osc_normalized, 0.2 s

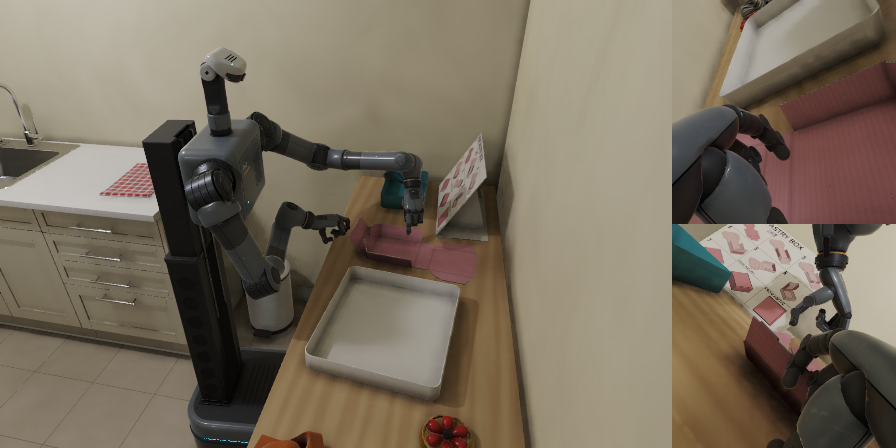R 372 161 899, 42 12 -90, 87 25 44, 28, tips 17 15 108, 27 77 109, 6 44 75, -13 40 66. L 621 199 936, 0 0 -100, -18 98 0, 44, tips 17 -5 120, 27 -88 122, 6 -44 75, -13 -40 67. Base. Camera 550 -1271 1851, -11 84 -53, 99 12 -3

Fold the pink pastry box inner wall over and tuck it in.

[-0.004, -0.002, -0.009, 0.000, 0.000, 0.000, 0.42, 0.000, 0.000, 0.000, 0.000, 0.000, 0.000, 0.000, 0.000, 0.000, 0.000, 0.000, 0.000, 0.002, 0.083, 0.007, -0.001, -0.007, -0.286, 0.08, 0.000, 0.000, 0.000, 0.000, 0.000, 0.000, 0.000, 0.000, 0.000, 0.000, 0.000, 0.000, 0.000, 0.000, 0.000]
